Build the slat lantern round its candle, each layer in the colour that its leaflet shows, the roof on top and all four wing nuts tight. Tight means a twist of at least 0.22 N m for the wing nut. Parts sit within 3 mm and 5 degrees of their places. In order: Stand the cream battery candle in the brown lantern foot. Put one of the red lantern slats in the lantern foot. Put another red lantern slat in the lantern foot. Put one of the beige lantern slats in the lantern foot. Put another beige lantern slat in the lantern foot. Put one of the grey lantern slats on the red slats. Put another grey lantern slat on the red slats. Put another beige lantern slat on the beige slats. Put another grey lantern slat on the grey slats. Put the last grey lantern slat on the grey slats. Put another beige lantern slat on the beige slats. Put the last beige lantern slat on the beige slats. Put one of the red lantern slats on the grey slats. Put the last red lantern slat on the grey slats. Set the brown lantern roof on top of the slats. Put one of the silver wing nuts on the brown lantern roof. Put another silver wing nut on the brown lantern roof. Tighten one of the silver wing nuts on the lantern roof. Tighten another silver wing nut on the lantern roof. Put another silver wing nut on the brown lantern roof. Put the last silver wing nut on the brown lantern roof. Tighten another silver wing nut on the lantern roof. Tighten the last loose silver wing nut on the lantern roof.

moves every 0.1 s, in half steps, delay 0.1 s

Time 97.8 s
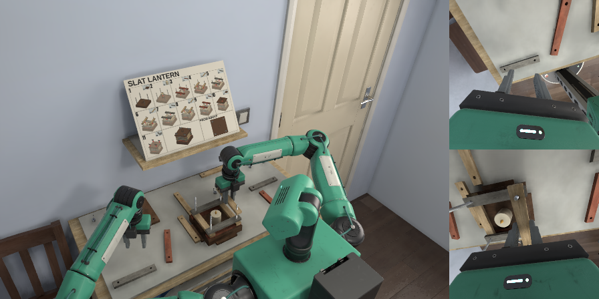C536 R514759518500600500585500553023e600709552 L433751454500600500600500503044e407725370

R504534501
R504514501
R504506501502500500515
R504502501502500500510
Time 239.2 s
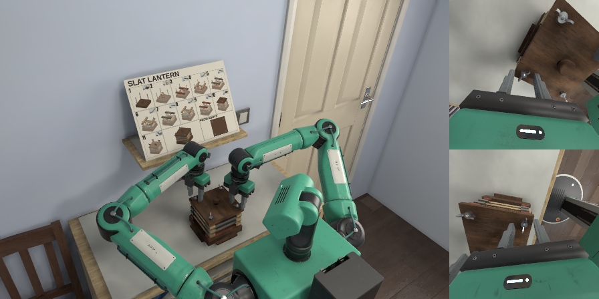C536 R521751506500600500586499448042e605692546 L480751515500600500586500448041e423710443

R501500498500384500500 L501498498500384500500
R502500500500384500500 L501498498500384500500
R500500498500382500500e489538513 L501498498500384500500e505476495
R500498498500382500500 L502498500500382500500
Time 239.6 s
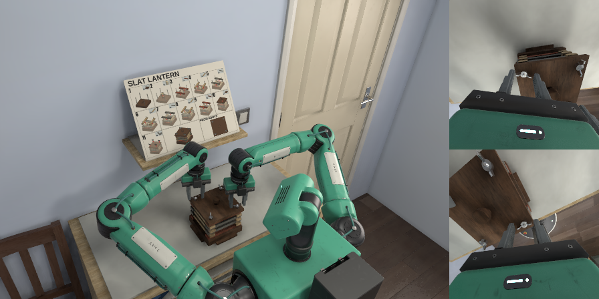C536 R521751506500600500594500534042e602701550 L480751515500600500594500534041e424706442

R501498496502384500500e488534509 L501498498500384500500e507474494
R501500498502392500478 L500498498500392500478
R501500498500434500500 L500496498502432500500
R501498498500478500500 L502498500
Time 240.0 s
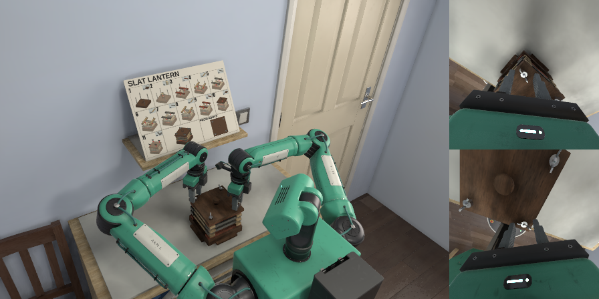C536 R521751506500600500534500594027e600708552 L480751515500600500534500594034e426699440

L501498498500498500500
R501498498500508500480 L501498498500508500481
R502498500500546500500e505486497 L501498498500546500500
R502498500500586500500 L502498500500588500500
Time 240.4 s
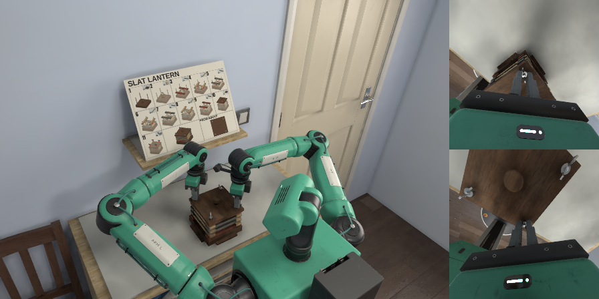C536 R521751505500600500525500597010e600709552 L480751515500600500525500597010e426699440

R502498500500602500500e510470491 L502498500500606500500e496524509
R500498498500606500500 L501498498500610500500
R500498498500608500500 L501498498500610500500
R500498500500602500500e508468490 L501498498500602500500e498522507
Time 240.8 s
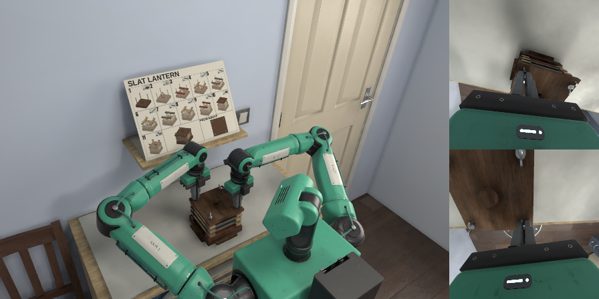C536 R521751506500600500577500564006e602703551 L480751515500600500578500562005e424704441

R500498500502564500500 L503498497500564500500
L503498497500524500500
R500498502500506502500 L503498497500508500500
hold
